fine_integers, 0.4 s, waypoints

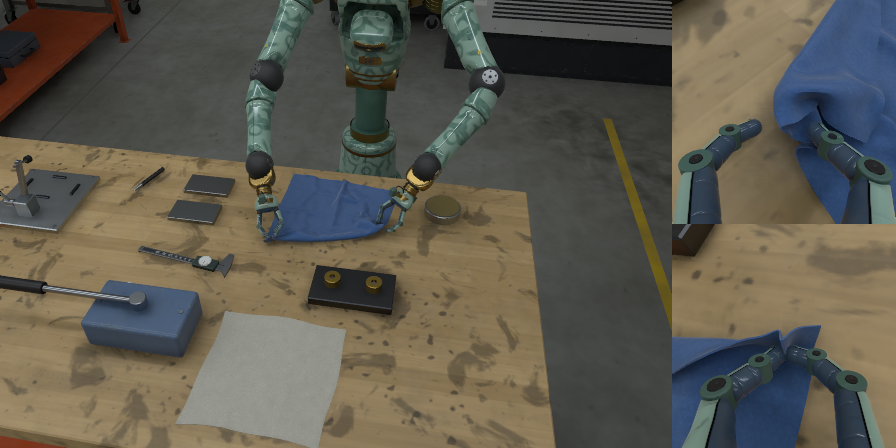R 550 -164 898, 68 31 -66, 32 -94 -11, 0, tips 0 -4 95, 0 5 95. L 473 95 902, 50 -50 -71, -71 -71 0, 26, tips 0 19 97, 0 -18 96. Camera 1512 157 1829, -73 -13 -67, -17 99 0
55025,-16375,89767,-26397,-3752,-11601,0,0,-400,9499,0,519,9488,47295,9490,90219,24562,-10189,10131,2614,0,1884,9655,0,-1820,9648

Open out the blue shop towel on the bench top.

55008,-16333,89787,-26401,-3754,-11602,0,0,681,8884,0,-978,8669,43608,10796,93659,25119,-9333,10333,2598,0,1956,9648,0,-1791,9642
